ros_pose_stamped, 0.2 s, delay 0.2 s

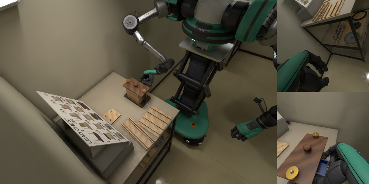R 381 -182 903, 56 1 -83, 1 -100 -1, 34, tips 15 13 125, 14 81 125, 6 44 73, -10 40 65, -22 40 57. L 306 409 845, 0 0 -100, -80 60 0, 13, tips 15 -33 124, 24 -61 125, 7 -61 125, -10 -40 66, -21 -39 60. Base. Camera 862 297 1672, -41 -48 -78, -67 74 -9
right_pose: {position: {x: 0.3806, y: -0.1821, z: 0.9029}, orientation: {x: -0.957, y: -0.004, z: -0.291, w: 0.005}}
right_gripper: {position: 0.0344}
right_thumb: {thumb_x: 0.0150, thumb_y: 0.0128, thumb_z: 0.1245}
right_index: {index_x: 0.0145, index_y: 0.0805, index_z: 0.1255}
right_middle: {middle_x: 0.0062, middle_y: 0.0439, middle_z: 0.0734}
right_ring: {ring_x: -0.0096, ring_y: 0.0399, ring_z: 0.0649}
right_little: {little_x: -0.0218, little_y: 0.0398, little_z: 0.0568}
left_pose: {position: {x: 0.3059, y: 0.4088, z: 0.8447}, orientation: {x: -0.445, y: 0.896, z: -0.001, w: 0.002}}
left_gripper: {position: 0.0132}
left_thumb: {thumb_x: 0.0147, thumb_y: -0.0326, thumb_z: 0.1242}
left_index: {index_x: 0.0238, index_y: -0.0607, index_z: 0.1250}
left_middle: {middle_x: 0.0065, middle_y: -0.0609, middle_z: 0.1249}
left_ring: {ring_x: -0.0097, ring_y: -0.0402, ring_z: 0.0660}
left_little: {little_x: -0.0213, little_y: -0.0395, little_z: 0.0597}
base: {forward: 0.0000, left: 0.0000, turn_left: 0.000}

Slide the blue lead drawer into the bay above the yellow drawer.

right_pose: {position: {x: 0.3636, y: -0.1821, z: 0.9036}, orientation: {x: -0.958, y: -0.003, z: -0.285, w: 0.006}}
right_thumb: {thumb_x: 0.0152, thumb_y: 0.0128, thumb_z: 0.1245}
right_index: {index_x: 0.0145, index_y: 0.0806, index_z: 0.1255}
right_middle: {middle_x: 0.0063, middle_y: 0.0438, middle_z: 0.0732}
right_ring: {ring_x: -0.0096, ring_y: 0.0398, ring_z: 0.0663}
right_little: {little_x: -0.0209, little_y: 0.0387, little_z: 0.0592}
left_thumb: {thumb_x: 0.0147, thumb_y: -0.0326, thumb_z: 0.1239}
left_index: {index_x: 0.0244, index_y: -0.0614, index_z: 0.1253}
left_ring: {ring_x: -0.0097, ring_y: -0.0403, ring_z: 0.0660}
left_little: {little_x: -0.0212, little_y: -0.0394, little_z: 0.0597}
base: {forward: 0.0000, left: 0.0001, turn_left: 0.000}
